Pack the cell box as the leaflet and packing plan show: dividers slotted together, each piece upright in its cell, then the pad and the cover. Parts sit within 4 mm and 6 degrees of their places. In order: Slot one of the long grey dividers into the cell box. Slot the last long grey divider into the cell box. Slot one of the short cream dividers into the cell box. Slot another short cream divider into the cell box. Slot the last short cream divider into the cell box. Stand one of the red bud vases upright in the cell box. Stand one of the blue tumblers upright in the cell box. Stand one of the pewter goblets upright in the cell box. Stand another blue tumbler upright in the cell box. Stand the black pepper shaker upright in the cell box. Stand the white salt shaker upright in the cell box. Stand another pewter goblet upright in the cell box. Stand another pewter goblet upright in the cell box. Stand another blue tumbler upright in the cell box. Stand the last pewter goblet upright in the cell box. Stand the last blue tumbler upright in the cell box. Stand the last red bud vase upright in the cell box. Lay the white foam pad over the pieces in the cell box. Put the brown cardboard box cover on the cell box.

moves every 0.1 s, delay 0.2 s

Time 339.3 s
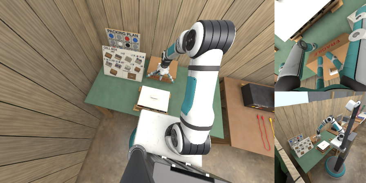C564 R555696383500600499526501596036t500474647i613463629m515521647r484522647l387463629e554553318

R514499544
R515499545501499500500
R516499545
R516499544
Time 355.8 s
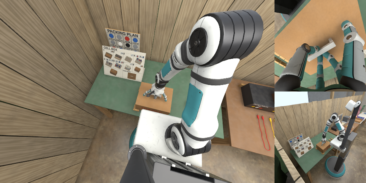C564 R540696337500600500527500596013t500485646i589471645m509511647r491511646l411471645e546538300

R500502499
R500501499
hold
hold
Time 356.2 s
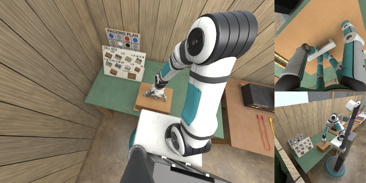C564 R540698337500600500527500596013t500485646i589471645m509511647r491511646l411471645e546539302

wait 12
R500500499
R500501499
hold
hold
hold
hold
hold
hold
hold
hold
hold
hold
hold
R501499499
hold
hold
hold
R501499499
hold
hold
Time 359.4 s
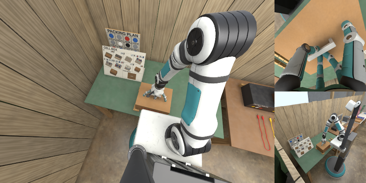C564 R540698338500600500527500596014t500484646i589471645m508511647r491512647l411471645e546540302

hold
Rt500516490m497491495r500490496
Rt500506497m500496499r500497499
Rt500499500m501500500r499500500
Rm501500500
Rt500499500m501500500r499500500
Rm501501500r499501500
Rt500498499m503502499r498502499
Rt500493499i508497496m506507499r494507499l492498496
Rt500489500i515495491m508510500r493509500l487496492
Rt500490501i516495490m507510501r493509501l484495490
Rt500495501i514495490m504506501r496506501l487496491
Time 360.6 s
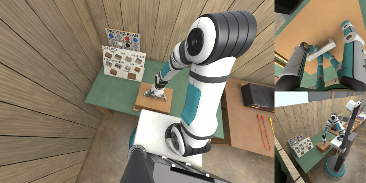C564 R540698338500600500527500596021t500480646i590471645m511514646r489514646l410471645e546540302

Ri510497492l490496492
Ri507498494l492497494
Ri505499496
hold
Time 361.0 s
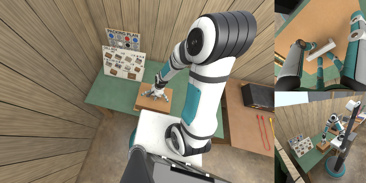C564 R540698337500600500527500596042t500471647i608465633m517523647r483523647l393465634e546540302

Rl498500499
Rl499500499
hold
R500495499
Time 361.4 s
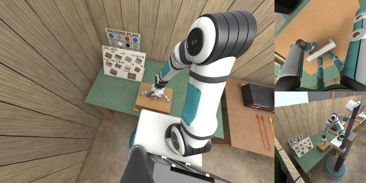C564 R540698338500600500527500596042t500471647i613464629m517523647r483523647l387463629e546540302

R500488498t500499500m500501500r500501500l497499497
R501479498t500496500m502504500r498504500
R502471498t500492500m504507500r495507500
R505464498t500490500m506509500r494509500
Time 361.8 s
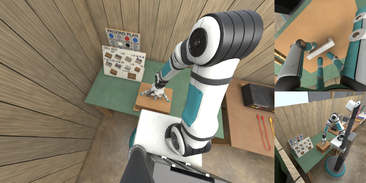C564 R540694337500600500527500596043t500471647i613464629m517524647r483524647l390464632e546538300

R509460498t500489500m507509500r493509500
R518462497t500489500m507510500r493509500
R527466496t500489500m507510500r493510500
R532472496t500490500m506509500r494509500
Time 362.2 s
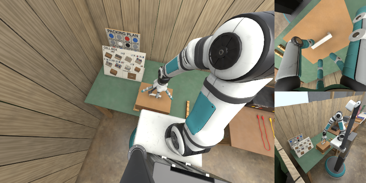C564 R543679337499600501527500596066t500459647i613464629m524533647r476533647l388464630e550531285

R534477496
R530483495
R524487494
R518490495
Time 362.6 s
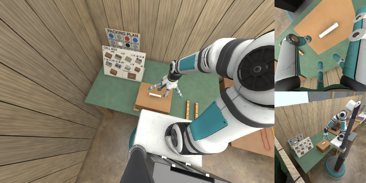C564 R556668336499600501527500596088t500448647i613464629m530542647r470542647l388464630e554526272

R512492498
R506496499
hold
hold
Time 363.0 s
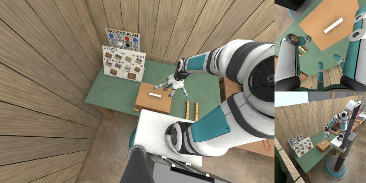C564 R562664334499600500527500596090t500447647i613464629m531543647r469543647l388464630e555525266

hold
hold
hold
hold
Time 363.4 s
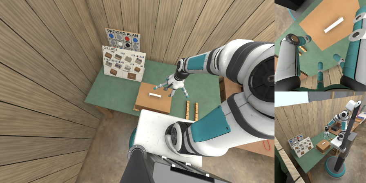C564 R562664334500600500527500596090t500447647i613464629m531543647r469543647l388464630e555525266

hold
hold
hold
hold
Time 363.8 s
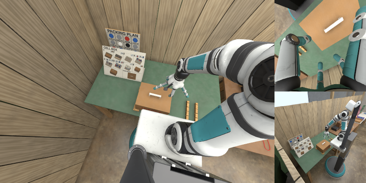C564 R562664334500600500527500596090t500447647i613464629m531543647r469543647l388464630e555525266

done
